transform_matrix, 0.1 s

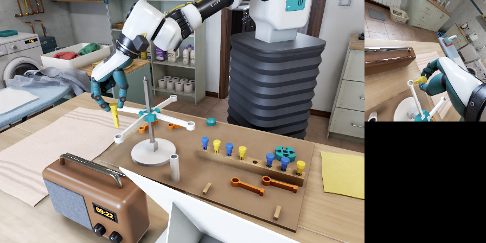R 337 -747 256, -2 2 -100, -11 -99 -1, 15, tips 15 31 124, 23 62 125, 6 61 125, -10 43 56, -22 42 51. Base. Camera 996 -769 553, -83 26 -49, 32 95 -4
matrix: 0.993 -0.114 -0.019 0.337 -0.113 -0.993 0.016 -0.747 -0.021 -0.014 -1.000 0.256; gripper: 0.015; thumb: 0.015 0.031 0.124; index: 0.023 0.062 0.125; middle: 0.006 0.061 0.125; ring: -0.010 0.043 0.056; little: -0.022 0.042 0.051
base: 0.000 0.000 0.000

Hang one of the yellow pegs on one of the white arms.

matrix: 0.993 -0.117 -0.017 0.338 -0.117 -0.993 0.014 -0.747 -0.018 -0.012 -1.000 0.239; gripper: 0.000; thumb: 0.014 0.043 0.120; index: 0.022 0.057 0.124; middle: 0.006 0.054 0.123; ring: -0.010 0.043 0.055; little: -0.021 0.041 0.052
